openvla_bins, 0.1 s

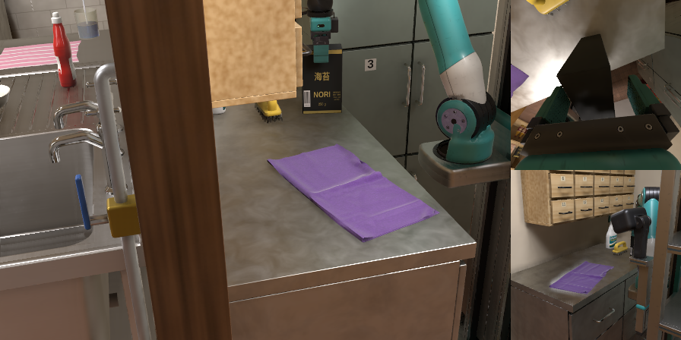R 178 -323 1754, 5 89 46, 5 -46 89, 94. Camera 690, -5 -89 -46

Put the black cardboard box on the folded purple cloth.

129 129 128 128 128 128 254
